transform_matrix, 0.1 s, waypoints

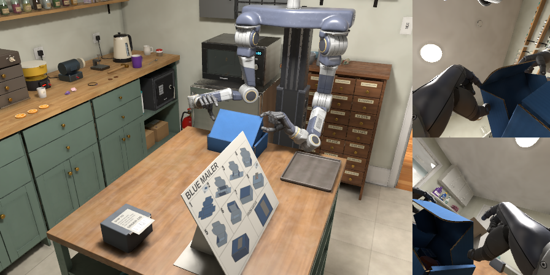R 402 -233 1039, 59 72 -38, 24 29 93, 51, tips 15 2 125, 15 92 125, 7 43 74, -10 41 65, -21 39 58. L 402 8 1030, 60 -80 -1, 29 23 -93, 23, tips 13 -21 124, 14 -75 126, 7 -43 73, -9 -41 64, -21 -40 58. Base. Camera 1801 470 1685, -79 -42 -45, -47 88 -2
right matrix: -0.772 0.242 0.588 0.402 0.635 0.291 0.715 -0.233 0.002 0.926 -0.379 1.039; gripper: 0.051; thumb: 0.015 0.002 0.125; index: 0.015 0.092 0.125; middle: 0.007 0.043 0.074; ring: -0.010 0.041 0.065; little: -0.021 0.039 0.058
left matrix: -0.747 0.292 0.597 0.402 -0.550 0.234 -0.802 0.008 -0.374 -0.927 -0.014 1.030; gripper: 0.023; thumb: 0.013 -0.021 0.124; index: 0.014 -0.075 0.126; middle: 0.007 -0.043 0.073; ring: -0.009 -0.041 0.064; little: -0.021 -0.040 0.058
base: 0.000 0.000 0.000

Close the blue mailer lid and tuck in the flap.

right matrix: -0.769 0.377 0.516 0.403 0.630 0.307 0.714 -0.234 0.111 0.874 -0.473 1.038; middle: 0.007 0.044 0.073; little: -0.021 0.039 0.059
left matrix: -0.753 0.306 0.583 0.402 -0.534 0.233 -0.813 0.007 -0.384 -0.923 -0.012 1.029; gripper: 0.021; thumb: 0.015 -0.021 0.124; index: 0.015 -0.072 0.125
